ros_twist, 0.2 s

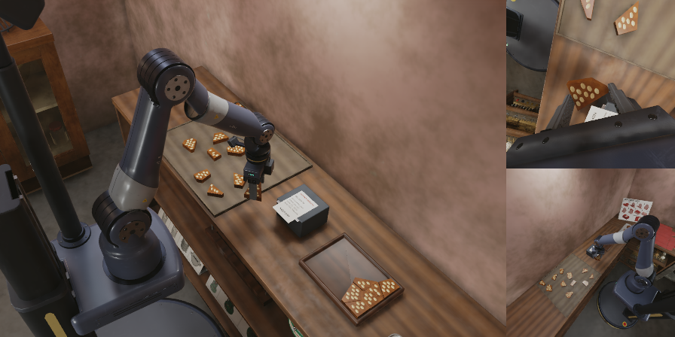R 456 42 129, 0 0 -100, 73 68 0, 62. Base. Camera -22 -787 1130, 35 63 -69, 87 -49 0

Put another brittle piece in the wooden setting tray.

twist: {linear: {x: 0.046, y: -0.219, z: 0.003}, angular: {x: 0.01, y: 0.00, z: -0.43}}
gripper: {position: 0.057}
cmd_vel: {linear: {x: 0.000, y: 0.000}, angular: {z: 0.00}}
